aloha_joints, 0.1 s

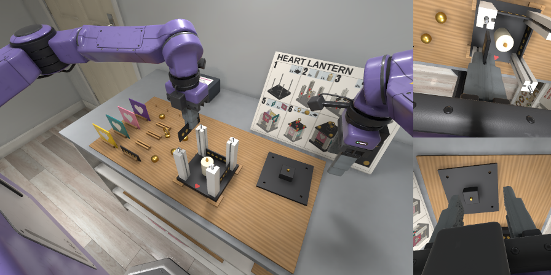R joints 113 53 62 83 74 99 -106, 566 -347 191, 0 0 -100, -98 -19 0, 55. L joints 95 20 91 92 58 113 35, 482 10 211, 0 0 -100, 1 -100 0, 3. Torso joints 780. Base. Camera 173 -265 580, 55 41 -73, 55 -83 -5
[1.662, 0.355, 1.589, 1.610, 1.004, 1.979, 0.613, 0.03, 1.965, 0.932, 1.082, 1.450, 1.293, 1.731, -1.850, 0.59, 0.780, 0.000, 0.000, 0.000]

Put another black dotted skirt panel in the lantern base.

[1.611, 0.370, 1.578, 1.632, 0.982, 1.931, 0.642, 0.00, 1.966, 0.933, 1.082, 1.451, 1.293, 1.731, -1.850, 0.59, 0.780, 0.000, 0.000, 0.000]
